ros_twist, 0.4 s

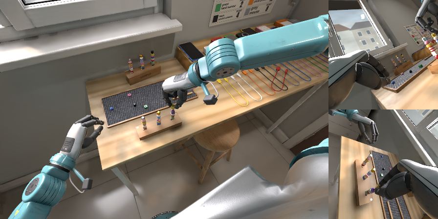R 440 -226 109, 0 -1 -100, 77 64 0, 1, tips 16 35 125, 16 58 126, 7 45 65. L 519 21 55, 50 -64 -59, -54 30 -79, 2, tips 15 -38 124, 21 -55 125, 4 -56 125. Base. Camera 165 -36 525, 52 -29 -80, -49 -87 0

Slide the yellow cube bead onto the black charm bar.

right_twist: {linear: {x: 0.001, y: -0.002, z: -0.017}, angular: {x: 0.00, y: 0.00, z: 0.00}}
right_gripper: {position: 0.000}
right_thumb: {thumb_x: 0.000, thumb_y: 0.000, thumb_z: 0.000}
right_index: {index_x: 0.000, index_y: 0.000, index_z: 0.000}
right_middle: {middle_x: 0.000, middle_y: 0.000, middle_z: 0.000}
left_twist: {linear: {x: 0.000, y: 0.000, z: 0.000}, angular: {x: 0.00, y: 0.00, z: 0.00}}
left_gripper: {position: 0.002}
left_thumb: {thumb_x: 0.000, thumb_y: 0.000, thumb_z: 0.000}
left_index: {index_x: 0.000, index_y: 0.000, index_z: 0.000}
left_middle: {middle_x: 0.000, middle_y: 0.000, middle_z: 0.000}
cmd_vel: {linear: {x: 0.000, y: 0.000}, angular: {z: 0.000}}
